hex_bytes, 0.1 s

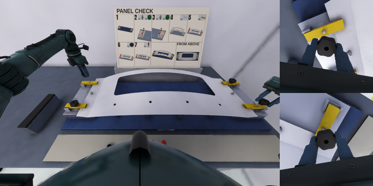R 635 372 301, 1 100 1, 62 0 -78, 35. L -350 342 503, 1 100 0, 83 0 -56, 35. Base. Head 0 46. Camera 495, 0 72 70, 100 0 0

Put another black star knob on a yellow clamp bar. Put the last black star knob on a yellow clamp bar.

800800800800800800FFF800800800800800800FFF80E81B800800800
